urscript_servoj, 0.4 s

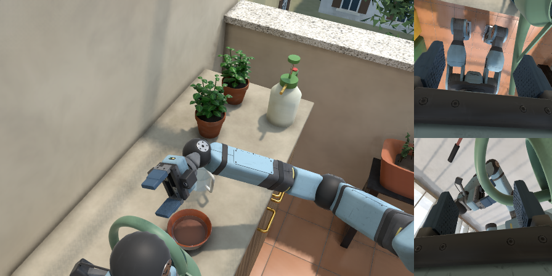R joints 46 41 -34 91 134 -60 -133, 650 -215 301, 7 100 1, -39 3 -92, 75. L joints 90 18 -68 102 -85 112 -96, 510 33 366, 0 0 -100, 0 -100 0, 94. Torso joints 305. Camera 345 221 986, 30 -67 -68, -90 -44 5
servoj([0.8065, 0.7074, -0.5921, 1.5899, 2.3433, -1.0544, -2.3191]) # right
rq_move(51) # right
servoj([1.5734, 0.3223, -1.1844, 1.7789, -1.4844, 1.9486, -1.6678]) # left
rq_move(0) # left
set_torso([0.305])

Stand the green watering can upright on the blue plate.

servoj([0.7998, 0.7194, -0.5786, 1.5835, 2.3549, -1.0740, -2.3273]) # right
